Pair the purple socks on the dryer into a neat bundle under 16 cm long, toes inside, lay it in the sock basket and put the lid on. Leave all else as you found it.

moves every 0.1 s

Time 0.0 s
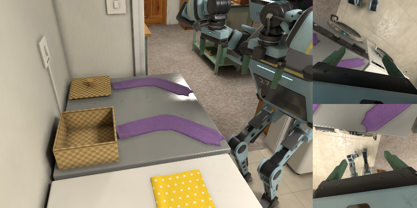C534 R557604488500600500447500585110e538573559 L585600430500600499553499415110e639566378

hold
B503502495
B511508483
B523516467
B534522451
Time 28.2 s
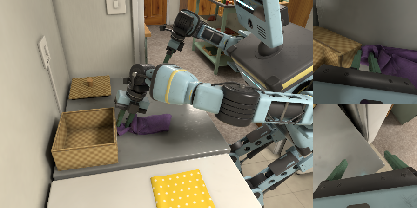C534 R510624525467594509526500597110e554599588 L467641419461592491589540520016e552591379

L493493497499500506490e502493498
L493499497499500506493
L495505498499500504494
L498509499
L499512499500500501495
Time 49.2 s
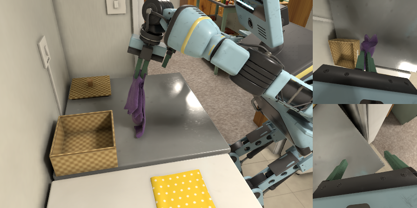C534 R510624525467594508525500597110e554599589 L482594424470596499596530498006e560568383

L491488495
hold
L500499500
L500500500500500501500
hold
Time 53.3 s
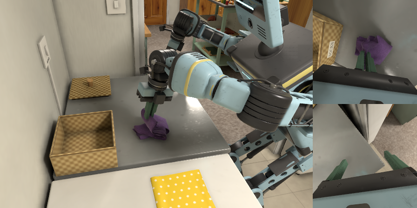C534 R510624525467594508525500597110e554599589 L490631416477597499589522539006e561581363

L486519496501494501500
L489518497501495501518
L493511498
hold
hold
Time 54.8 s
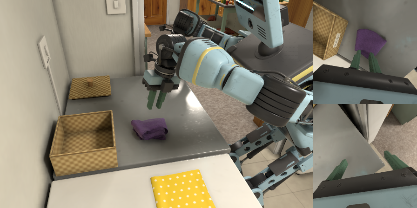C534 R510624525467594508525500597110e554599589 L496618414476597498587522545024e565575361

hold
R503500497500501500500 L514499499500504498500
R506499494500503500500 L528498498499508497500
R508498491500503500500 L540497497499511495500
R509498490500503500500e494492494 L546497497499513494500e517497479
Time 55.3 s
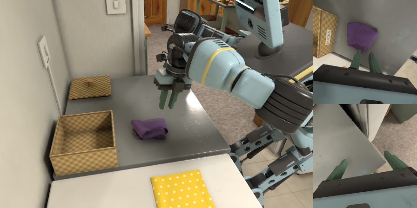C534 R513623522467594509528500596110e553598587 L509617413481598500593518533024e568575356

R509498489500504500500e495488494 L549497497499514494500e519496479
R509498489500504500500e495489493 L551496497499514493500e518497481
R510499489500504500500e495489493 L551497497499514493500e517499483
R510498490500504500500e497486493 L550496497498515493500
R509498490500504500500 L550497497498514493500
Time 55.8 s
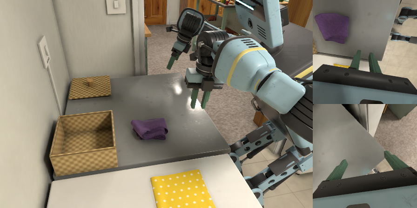C534 R518622517468594512536500593110e550592584 L535615411492600500599508507024e578574346

R509498490500504500500 L547496497499513493500
R507499491500503500500 L539497497499511494500
R505499494500502500500 L528498498499508495500
R503500497 L515499499500504497500
L505500500
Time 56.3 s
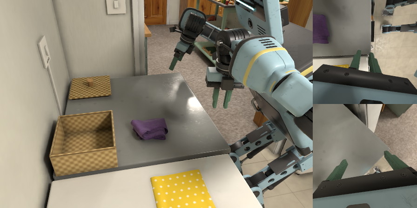C534 R521622513468594514539500592110e548590580 L550614410500600500600500493024e583574341

hold
hold
L500500500 B500500501
B502504508
B506510521
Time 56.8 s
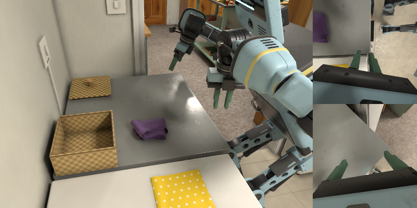C534 R520622511468594513538501593110e547590579 L551614408500600500600500495024e584574340

B510518536
B514525549
B516530559
B518533566
B518535570
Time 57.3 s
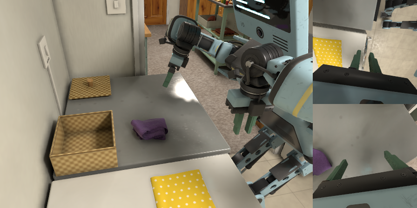C534 R509622469466594506518500598110e523590545 L561614374500600500599500515024e605574317

B518535570
B517533566
B515529559
B513524549
B510518537
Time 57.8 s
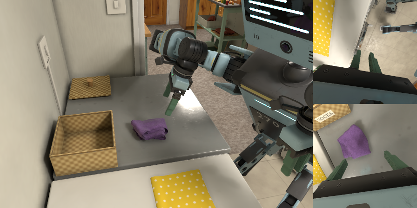C534 R508622422466594499496500600110e504590498 L579614342500600500593500536024e636574295

B506510522
hold
hold
hold
hold
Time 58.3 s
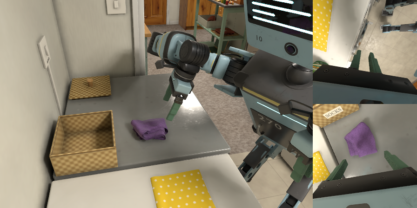C534 R508622418466594498494500600110e502590490 L581614339500600500592500539024e641574292

hold
hold
hold
R489507496500497500500
R478514492500493500500
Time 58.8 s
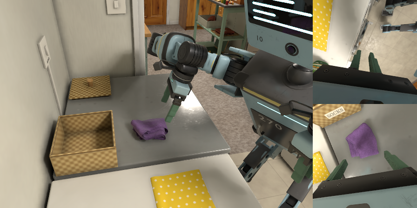C534 R505624417466594497491500600110e502591490 L581614339500600500592500539024e641574292

R473519491500491500500
R474521491500491500500
R480521494500494500500
R486520496
R490520497
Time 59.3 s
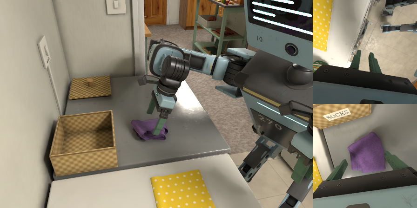C534 R494635413467594493480500598110e501598492 L581614339500600500592500539024e641574292

R492520498
R494520499
R495519499
R497512499e500502502
R499505500500500500460
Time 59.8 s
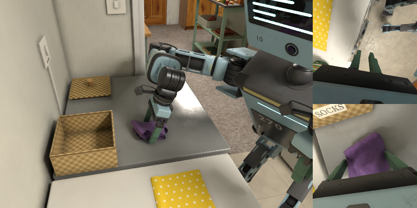C534 R491642412466594494481499598109e501601492 L581614339500600500592500539024e641574292

R499505500500500500460
R500506500499500499460
R500506499499500499490
R501506499499500499490
R500506499498500499490
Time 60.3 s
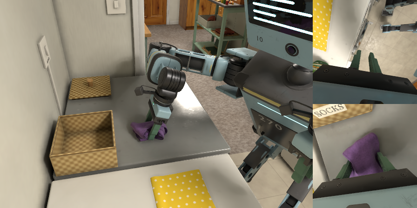C534 R491643413465594495481498598064e501601492 L581614339500600500592500539024e641574292

R500505500498500499490
R500506499499499499490
R500506499499500499490
R500506499499500499490
R501504500499500499490
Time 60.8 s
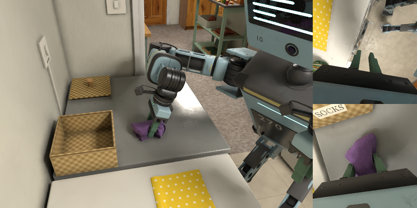C534 R491643413465594494481499598042e501601492 L581614339500600500592500539024e641574292

R505496501499500499490
R509484502499500499490
R508471501499500499490
R505462500499500500490
R501457500500500500490e502479495
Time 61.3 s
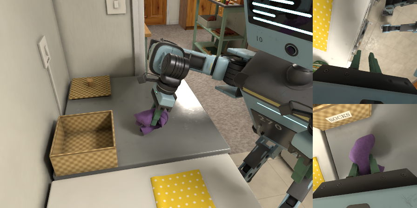C534 R494630413466594493481500598021e501597492 L581614339500600500592500539024e641574292

R500456500500500500490
R500461500500500500490
R500471500500500500490
R500484500
hold
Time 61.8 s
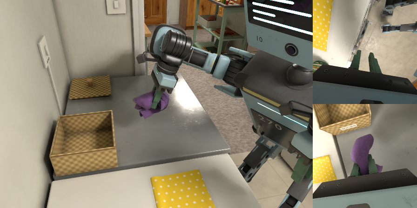C534 R494614413466594493480500598018e502589489 L581614339500600500592500539024e641574292

hold
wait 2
R486493494
R472486488
R462483483
R456485481
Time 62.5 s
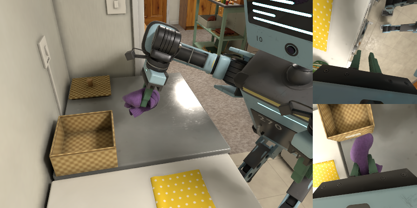C534 R484610409467594493481500598018e501588484 L581614339500600500592500539024e641574292

R453490479499502501500e498492477
R451495479498505502500e498495476
R450499479497506503500e498497475
R450503478496506503500e498500473
R450504478496506503500
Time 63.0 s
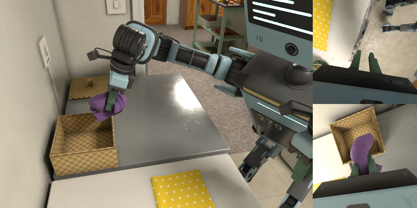C534 R459607398465593493488503599018e500586470 L581614339500600500592500539024e641574292

R452507479497505502500
R462516484498504502500
R474526489498503502500
R486533494
R495536498
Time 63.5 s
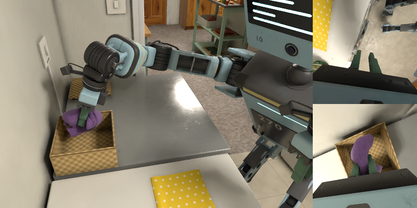C534 R441617390462592492494507600018e499590459 L581614339500600500592500539024e641574292

R499537500
R499537500
R500534499
R500529500500500500540
R500517501500500500540
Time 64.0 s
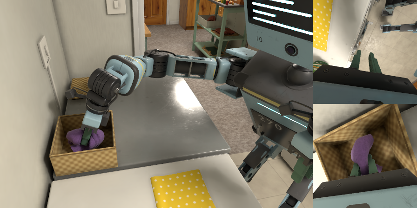C534 R441636390462592492494507600027e497599462 L581614339500600500592500539024e641574292

R500507500500501500540
R500501499500500500540
R500501499500500500540
R500500500500500500530
R500498500
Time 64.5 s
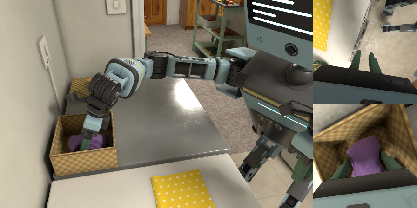C534 R441638390462592492495507600098e497600462 L581614339500600500592500539024e641574292

R501487500
R503475501
R505466501
R506463501
R510461502
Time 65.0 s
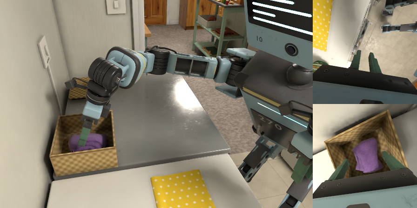C534 R442624390462592492495507600099e498594461 L581614339500600500592500539024e641574292

R515461503
R516467502
R513475502
R507487501
hold
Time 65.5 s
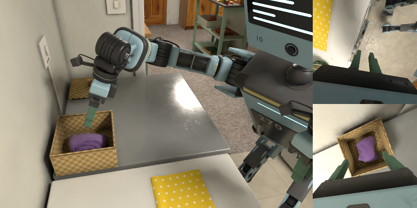C534 R449609392461592492494507600099e499587462 L581614339500600500592500539024e641574292

hold
R496501515500500500470
R493502531
R490502544
R489503549
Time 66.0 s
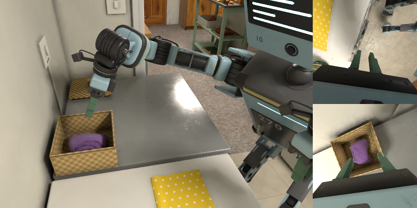C534 R447610403461592492494507600069e499589472 L581614339500600500592500539024e641574292

R488503552e504506542
R488504553e506506541
R488504553e508506539
R488505553
R489506552
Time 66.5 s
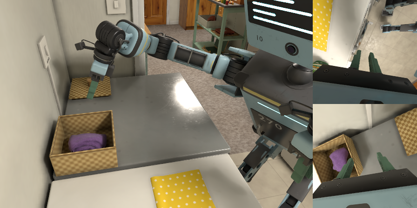C534 R440612431461592491494507600069e503593493 L581614339500600500592500539024e641574292

R489507551
R488509552
R488510552
R488512551
R489513551
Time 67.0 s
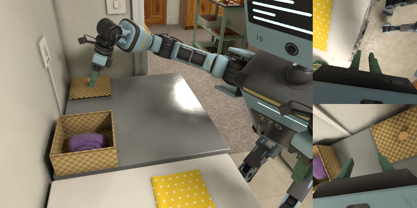C534 R434617459462592491494507600069e509598509 L581614339500600500592500539024e641574292

R489513551
R489514551500501500500
R488514550
R489513548
R491511540
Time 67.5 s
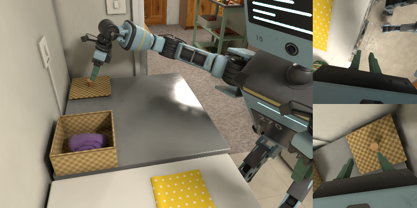C534 R428624485462592491495507600069e515603519 L581614339500600500592500539024e641574292

R493508530
R497504516
R499502505
R500500500
hold
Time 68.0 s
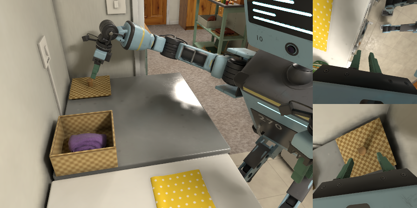C534 R426627494462592491495507600069e516603520 L581614339500600500592500539024e641574292

hold
R500500500
R496504498500500500490
R489512495
R485517494501500500487
R486516494
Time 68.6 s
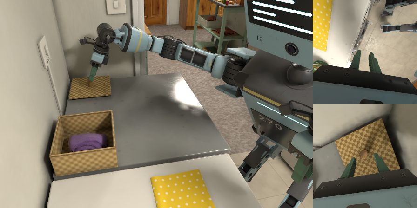C534 R422631492462592492495507600050e514604518 L581614339500600500592500539024e641574292

R489515496500500500500
R492515497
R494512499500500500490
R497506500
R499503500500500500460
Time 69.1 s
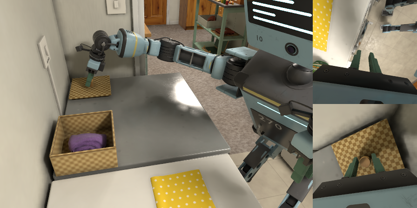C534 R418637491462592492495507600040e512605515 L581614339500600500592500539024e641574292

R500502500
hold
hold
R501494498e500495500 Le501500500
R501479496
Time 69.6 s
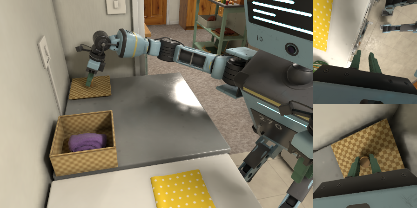C534 R419637491462592492495507600028e512604515 L581614339500600500592500539024e641574292

R502465490
R504460482
R506462473
R508468462
R510474455
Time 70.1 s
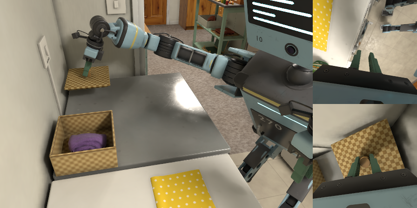C534 R421618479462592492495507600028e509598509 L581614339500600500592500539024e641574292

R511478451
R511483449
R511490448e492490480
R512496447
R512499446
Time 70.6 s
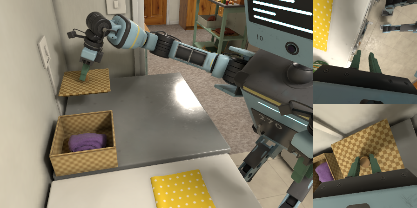C534 R427610452462592492495506600028e504593498 L581614339500600500592500539024e641573292

R512501447
R511500447
R512499447
R512499446
R512499446
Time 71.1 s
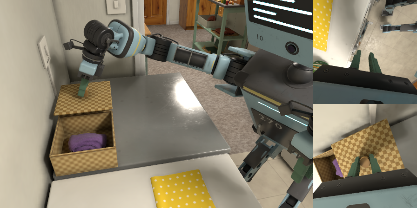C534 R433611423462592492495506600028e500591482 L581614339500600500592500539024e641574292

R511500447e497492462
R511500448e500492463
R511500450e501492461
R510501458
R507505470
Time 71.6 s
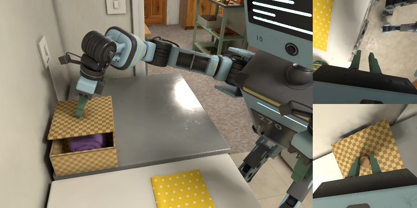C534 R439611396462592492495506600028e499587462 L581614339500600500592500539024e641574292

R504508481
R503510487499500500500
R502511492
R501511497
R500511500
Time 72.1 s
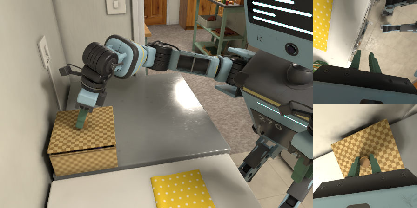C534 R441616390462592492495507600028e499589458 L581614339500600500592500539024e641574292

R500511501
R500509501
hold
R500505500
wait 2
R500503500501500500532
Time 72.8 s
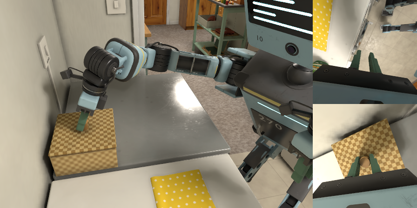C534 R441618390461592491495507600028e499590459 L581614339500600500592500539024e641574292

R501499500
R506486501
R515471502
R529467501
R540473500
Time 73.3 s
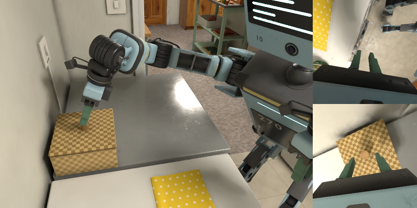C534 R447609390461592492495507600060e500586460 L581614339500600500592500539024e641574292

R548482498
R550490497
R544495497500500499500
R534497498
R519498498
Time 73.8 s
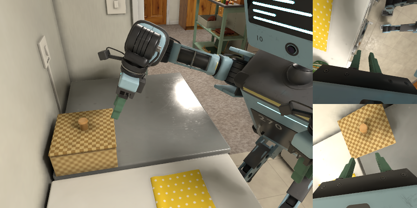C534 R470603389461592492495507600060e500583464 L581614339500600500592500539024e641574292

hold
hold
hold
hold
hold
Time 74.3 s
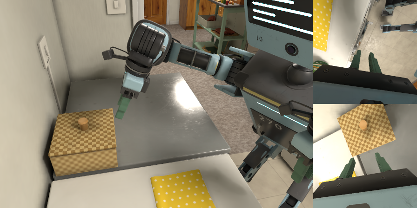C534 R472603389462592492495507600060e501583464 L581614339500600500592500539024e641574292

hold
hold
hold
hold
hold
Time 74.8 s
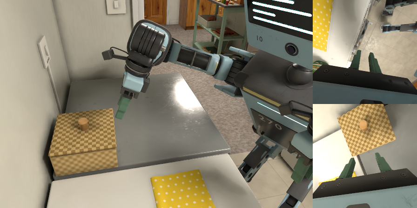C534 R472603389462592492495507600060e501583464 L581614339500600500592500539024e641574292

done
